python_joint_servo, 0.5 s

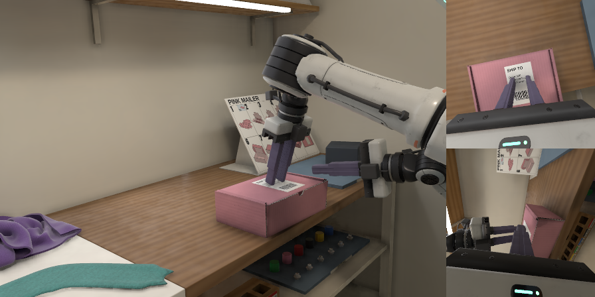R joints 6 14 -46 138 -39 -69 131, 482 -78 117, 99 9 -14, -14 0 -99, 0. L joints 111 4 -108 72 100 -73 60, 571 -20 94, 30 -3 -95, -11 -99 0, 30. Torso joints 305. Base. Camera -17 806 380, 67 -72 -20, -74 -67 -4
right.servo_j([0.112, 0.243, -0.797, 2.416, -0.675, -1.206, 2.278])
right.gripper.move(0.000)
left.servo_j([1.939, 0.074, -1.888, 1.260, 1.750, -1.268, 1.046])
left.gripper.move(0.030)
torso.move(0.305)
base.move(0.000, 0.000, 0.000)

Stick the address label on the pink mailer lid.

right.servo_j([0.074, 0.267, -0.938, 2.397, -0.749, -1.150, 2.342])
left.servo_j([1.932, 0.073, -1.891, 1.259, 1.754, -1.268, 1.045])
